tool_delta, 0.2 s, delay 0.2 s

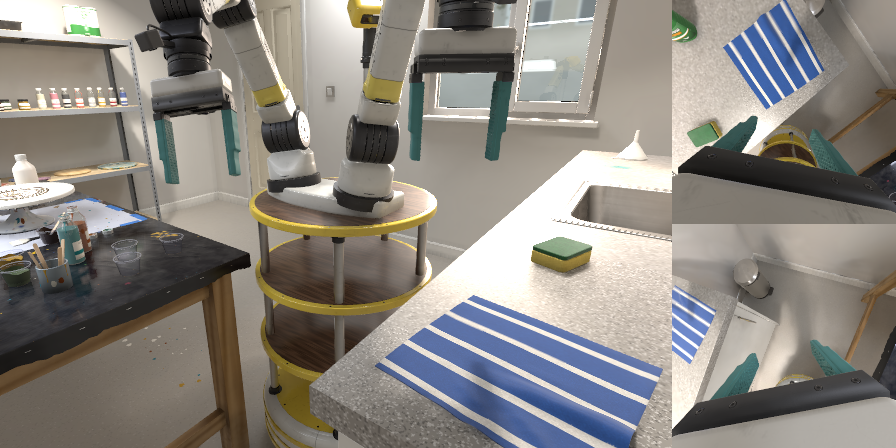R -206 120 597, 11 94 -31, -99 13 6, 89. L 155 80 523, 0 100 0, -100 0 5, 89. Camera 1224, 0 33 94, 100 1 0

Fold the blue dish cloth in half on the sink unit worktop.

R548398552518521455483 L499475537500499453483
